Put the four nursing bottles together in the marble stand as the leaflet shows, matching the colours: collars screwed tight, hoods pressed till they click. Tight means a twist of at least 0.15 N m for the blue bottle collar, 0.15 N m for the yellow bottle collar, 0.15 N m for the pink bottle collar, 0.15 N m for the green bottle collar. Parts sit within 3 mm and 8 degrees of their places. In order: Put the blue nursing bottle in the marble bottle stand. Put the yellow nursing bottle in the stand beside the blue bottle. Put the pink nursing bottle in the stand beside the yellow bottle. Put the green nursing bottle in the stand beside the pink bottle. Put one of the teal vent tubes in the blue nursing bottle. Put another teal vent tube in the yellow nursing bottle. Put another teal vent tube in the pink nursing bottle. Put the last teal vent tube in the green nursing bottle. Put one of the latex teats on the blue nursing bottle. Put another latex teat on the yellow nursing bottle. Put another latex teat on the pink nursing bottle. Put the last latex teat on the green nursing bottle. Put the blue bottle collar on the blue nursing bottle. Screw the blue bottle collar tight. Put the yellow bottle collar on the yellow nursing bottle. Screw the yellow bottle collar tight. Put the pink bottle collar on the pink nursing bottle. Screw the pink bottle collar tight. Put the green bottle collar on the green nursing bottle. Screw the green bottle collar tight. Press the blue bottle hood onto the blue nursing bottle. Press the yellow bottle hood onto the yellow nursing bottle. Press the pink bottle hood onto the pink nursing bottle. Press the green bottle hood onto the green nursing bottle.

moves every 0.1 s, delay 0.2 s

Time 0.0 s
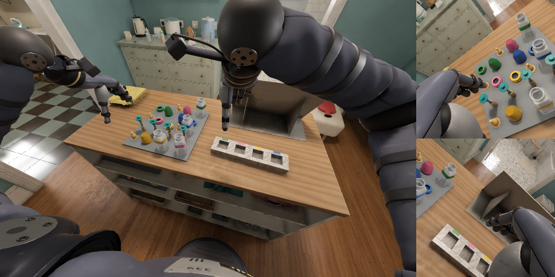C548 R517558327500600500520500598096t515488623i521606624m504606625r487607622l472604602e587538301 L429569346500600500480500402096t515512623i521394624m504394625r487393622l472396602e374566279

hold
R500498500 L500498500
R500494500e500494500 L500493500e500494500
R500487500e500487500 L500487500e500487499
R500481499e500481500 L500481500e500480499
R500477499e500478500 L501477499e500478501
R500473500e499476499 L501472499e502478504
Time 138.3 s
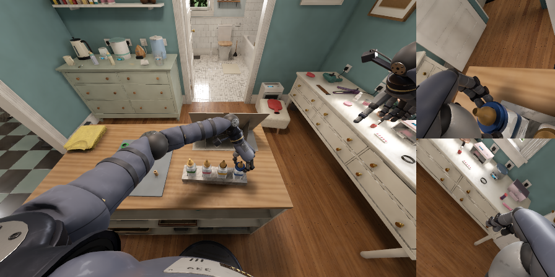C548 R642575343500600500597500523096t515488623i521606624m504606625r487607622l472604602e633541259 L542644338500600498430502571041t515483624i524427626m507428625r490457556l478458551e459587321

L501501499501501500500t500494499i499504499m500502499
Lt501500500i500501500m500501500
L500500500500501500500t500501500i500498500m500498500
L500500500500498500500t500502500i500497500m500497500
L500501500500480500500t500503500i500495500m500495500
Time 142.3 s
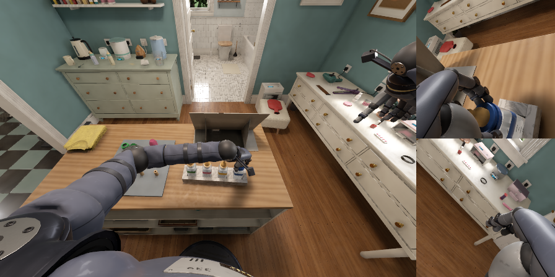C548 R642575343500600500597500524096t515488623i521606624m504606625r487607622l472604602e633541259 L542646337501600500417500444039t516481624i523429625m506426625r490460561l479461555e441597316

L499500501500539499500r500499497l500499498
L500500500499541499500
L501500500499542500500
L500500501500545500500
L500500500500547500500t499482497i500507499r499499499l500499499
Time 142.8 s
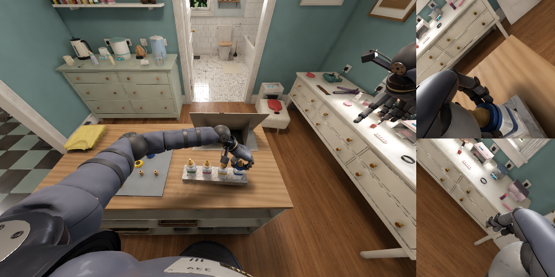C548 R642575343500600500597500524096t515488623i521606624m504606625r487607622l472604602e633541259 L542646338501600499402501518039t516482624i523429625m506426625r490459557l479460552e443588321

L500500499499533500500
L501500500499514500500
L500500500t499482496r500498499
hold
hold
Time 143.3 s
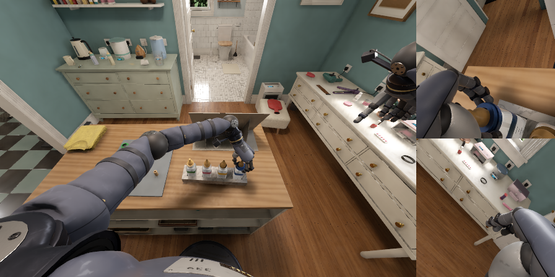C548 R642576343500600500597500523096t515488623i521606624m504606625r487607622l472604602e633541259 L541646338500600498430502572039t515482625i524429625m506426625r490458556l478458551e459587322

hold
Lt500489498i499504499m500506498
L500500500500501500500t500498500i500501500m500501500
Lt500501500i500499500m500499500
L500500500500498500500t500502500i500497500m500497500
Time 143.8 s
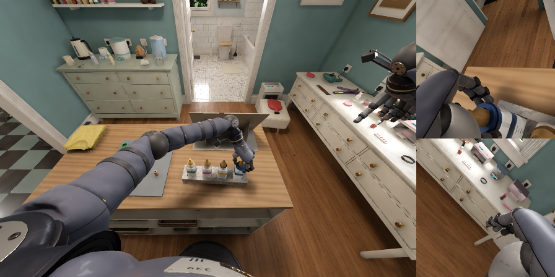C548 R642575343500600500597500523096t515488623i521606624m504606625r487607622l472604602e633541259 L542646338500600498431502572039t514482624i524429625m506426625r490457556l478458551e459587322

L500500500501480500500t500503500i500496500m500496500
L499501500501461500500t500506500i500492500m500494500r500501501l500501501e460504501
L498500500500455500500i500492500r500501502
L499499499500456499500t500503500r500502506l501502505
L500499499500458499500r500501504l501501504e474504496
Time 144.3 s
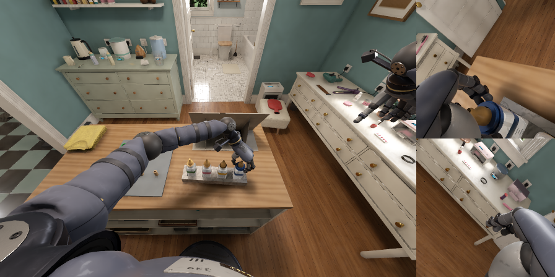C548 R642576343500600499597500524096t515488623i521606624m504606625r487607622l472604602e633541259 L541646338500600499413500550048t514486625i524424625m506421625r490457556l478459551e451588322

L501500499500460499500r500502507l501502504
L501500500500461499500r500501505l500501504
L501500500500459500500l500500504
L500500501500457500500r500500502
L500499501500454500500
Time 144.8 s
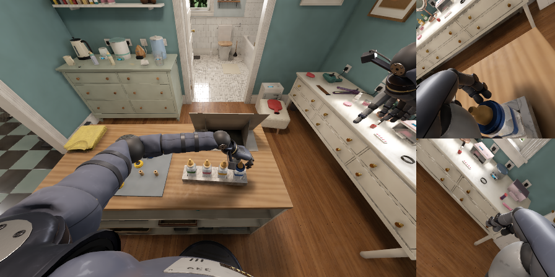C548 R642576343500600500597500524096t515488623i521606624m504606625r487607622l472604602e633541259 L542646337501600500403501476056t514489625i524418625m506418625r490460564l479461557e439591320

L501499500500451500500
L501500500501449500500
L501501500501449501500
L500501500500449501500e546514485
L499501500500450501500
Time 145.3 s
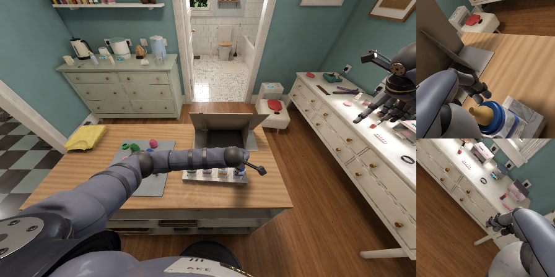C548 R642576343500600499597500523096t515488623i521606624m504606625r487607622l472604602e634541259 L542646338502600500455501411056t514489625i524418625m506418625r490460566l478461560e448604312

L499500500500464501500
L500500499500484502500
hold
hold
hold
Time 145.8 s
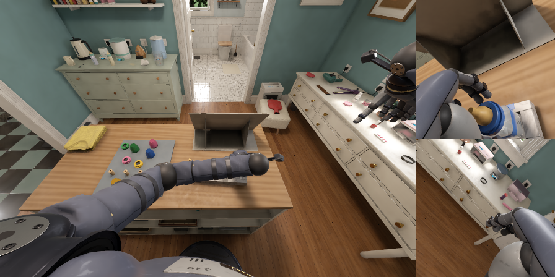C548 R642576343500600500597500523096t515488623i521606624m504606625r487607622l472604602e633541259 L542646338501600502523501403056t514489625i524418625m506418625r490460566l478461560e466609305

L499500500500500500500
L500500499t501495500i500505500m500505500
hold
Li500505500m500505500
Lt500496500i500505500m500505500
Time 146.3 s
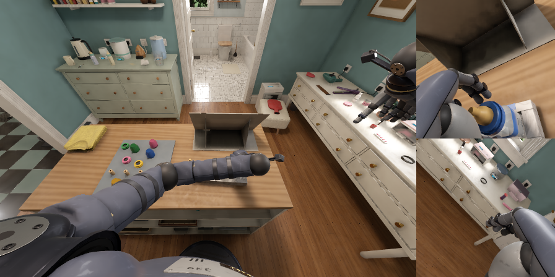C548 R642576343500600500597500524096t515488623i521606624m504606625r487607622l472604602e633541259 L542646338501600502523502403054t515488625i524419625m506419625r490460566l478461560e467608305

Lt500496500i500505500m500505500
Lt500496500i500505500m500505500
L500500500500506500500t500501500i500502500m500500499
L500500501500524500500t500494499i499502500m500503499
L500500501500542500500t500487498i499505499m500506498r500500497l501500498e460491517
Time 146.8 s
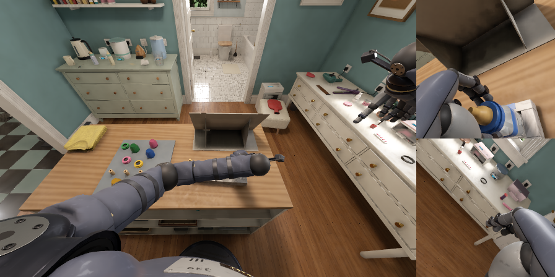C548 R642576343500600500597500524096t515488623i521606624m504606625r487607622l472604602e633541259 L542646338500600502523502403043t515484625i524427626m506426626r490460566l478461560e467608305

L499500500499549500500t501480496i499508498m500509498
L498500499499551500500t501482497r500500497l501500497
L499500499500551499500t501481496i499509498m499510497r500500497l501500497e460479515
L500500499500550499500m499510498r500500497
L500500500499548499500t500482497r500500497l500500498
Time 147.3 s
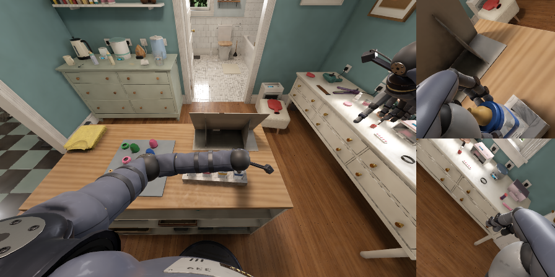C548 R642575343500600500597500524096t515488623i521606624m504606625r487607622l472604602e634541259 L542646338500600501455501411040t516482624i524428625m507426625r490460563l479461557e449603312

L499500500499546500500r500500497l500500498
L499500500500543500500
L499500501499540499500r500499497l500499498e504477512
L499500501499539499500
L500500501500540499500
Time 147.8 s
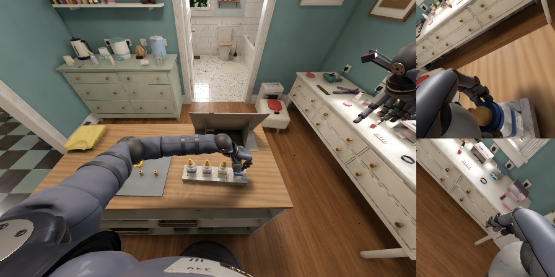C548 R642576343500600500597500524096t515488623i521606624m504606625r487607622l472604602e633541259 L542646337500600500401500484040t516482625i524428625m506427625r490460559l479460554e440588321

L500500500499541500500t499482496r499499499l500499498
L500500500499544500500
L500500500500545500500
L500500500500531500500r500498499
L500500500500513500500
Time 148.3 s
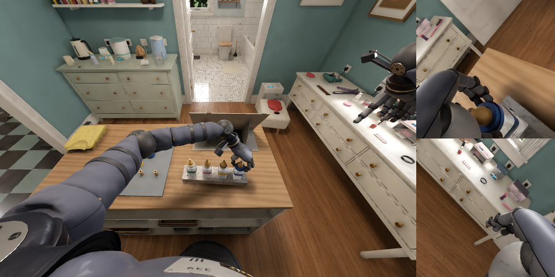C548 R642576343500600500597500523096t515488623i521606624m504606625r487607622l472604602e634541259 L542646338501600499413501550040t515482624i524428625m506427625r490459557l478459551e451587322

hold
hold
hold
hold
Lt500486498i499506499m500507498
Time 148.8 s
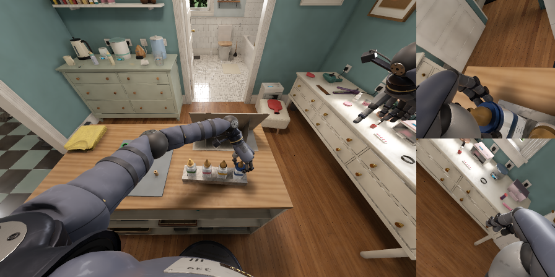C548 R642576343500600500597500524096t515488623i521606624m504606625r487607622l472604602e634541259 L542646338501600499430502572040t515482624i524428625m506426626r490457556l478459551e459586322

L500500500500501501500t500495500i500502500m500503500
Lt500501500i500499500m500499500
L499500500500498500500t500502500i500498500m500498500
L499500500500480500500t500503500i500497500m500496500e477501502
L500500500500461500500t500504500i500496500m500496500
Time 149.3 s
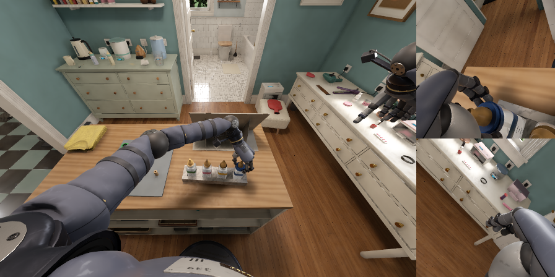C548 R642576343500600500597500524096t515488623i521606624m504606625r487607622l472604602e633541259 L542646338500600498431501572042t515483625i524427625m506426626r490457556l478459551e459586322

L499500500500456499500t500505500i500493500m500493500r500502504l500500503
L499500499500459499500t500503500m500495500r500501504l500501503
L500499499500461499500r500502507l501502506
L501499500500462500500l500501504
L501500499500463500500i500499500r500500504l500500503e490507496
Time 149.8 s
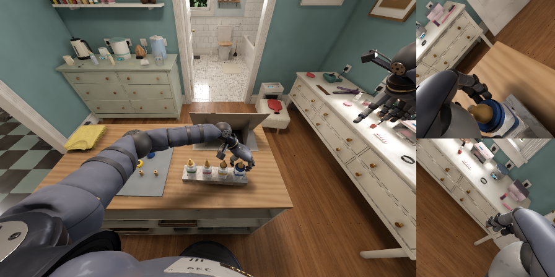C548 R642575343500600500597500524096t515488623i521606624m504606625r487607622l472604602e634541259 L542647338501600499402501521055t514489625i524420625m506418626r490459559l478459553e444586322

L501500499500461500500r500500502l500500502
L500500500500458500500r500500502
L500500501500455499500
L500500501500451500500r500500502l501500501
L501500501501449500500
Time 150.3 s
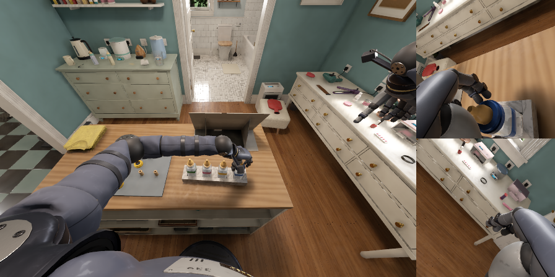C548 R642575343500600499597500524096t515488623i521606624m504606625r487607622l472604602e633541259 L542646337501600499412501452056t514489625i524418625m506418626r490459564l478460558e440591319

L501500501501449501500l500500501e539521486
L500501500500449501500
L500501500500449501500
L499501499500458501500e541507486
L499500499500478502500
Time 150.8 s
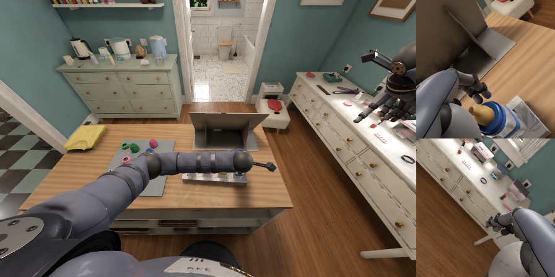C548 R642575343500600500597500523096t515488623i521606624m504606625r487607622l472604602e633541259 L542646338502600501494501400056t515489625i524418625m506418626r490459566l478461559e461606309

hold
hold
hold
L500500499500500500500t500495500i500505500m501506500
hold
